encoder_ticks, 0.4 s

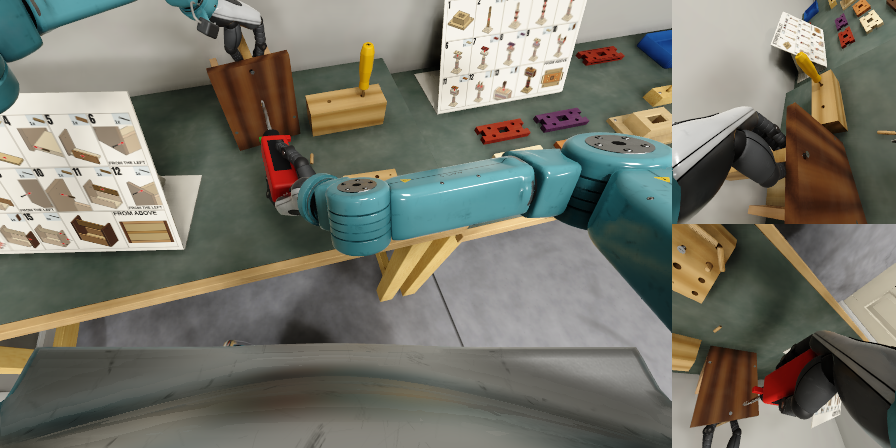R joints 70 17 -95 121 9 -67 -66, 443 83 988, 94 33 -5, -23 53 -82, 32, tips -5 24 121, 22 67 125, 6 75 126. L joints 99 22 -107 47 112 -43 -22, 693 173 990, 5 6 -100, -76 64 0, 9, tips 4 -33 122, 22 -53 123, 5 -61 126. Torso joints 328. Base. Head 0 62. Camera 126 0 1364, 47 0 -88, 0 -100 0
2844,2241,971,3423,2146,1286,1297,32,-5,24,121,22,67,125,6,75,126,3171,2293,826,2582,3325,1557,1793,9,4,-33,122,22,-53,123,5,-61,126,328,0,0,2048,2048,2755

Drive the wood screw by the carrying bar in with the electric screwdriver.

2844,2240,972,3422,2148,1286,1297,17,8,54,112,20,49,118,5,61,121,3118,2241,944,2395,3409,1429,1486,0,28,-78,96,19,-33,113,6,-39,113,328,0,0,2048,2049,2754
